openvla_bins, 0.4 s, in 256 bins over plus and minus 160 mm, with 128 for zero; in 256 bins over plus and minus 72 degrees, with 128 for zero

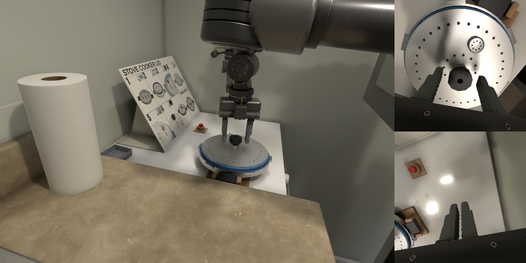R 134 -178 930, -4 90 43, 38 -38 84, 6. L 116 20 665, -2 91 42, 100 4 -4, 57. Base. Camera 391, 4 -90 -43

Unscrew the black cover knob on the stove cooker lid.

128 128 128 128 128 128 19 129 129 128 127 171 148 133 128 128 128
